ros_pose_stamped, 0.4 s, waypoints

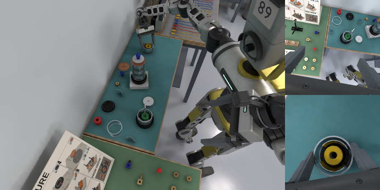R 276 -577 44, -10 52 -85, 98 19 0, 74. L 291 170 426, 50 -32 -80, -54 -84 0, 110. Base. Camera 511 325 867, -11 -53 -84, -98 21 -1
right_pose: {position: {x: 0.2763, y: -0.5768, z: 0.0437}, orientation: {x: -0.612, y: -0.741, z: -0.175, w: 0.213}}
right_gripper: {position: 0.0741}
left_pose: {position: {x: 0.2912, y: 0.1700, z: 0.4259}, orientation: {x: 0.912, y: -0.267, z: 0.300, w: 0.088}}
left_gripper: {position: 0.1100}
base: {forward: 0.0000, left: 0.0000, turn_left: 0.000}

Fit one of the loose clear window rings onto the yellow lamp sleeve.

right_pose: {position: {x: 0.2763, y: -0.5769, z: 0.0432}, orientation: {x: -0.613, y: -0.741, z: -0.174, w: 0.212}}
right_gripper: {position: 0.0881}
left_pose: {position: {x: 0.2909, y: 0.1703, z: 0.4259}, orientation: {x: 0.912, y: -0.266, z: 0.299, w: 0.087}}
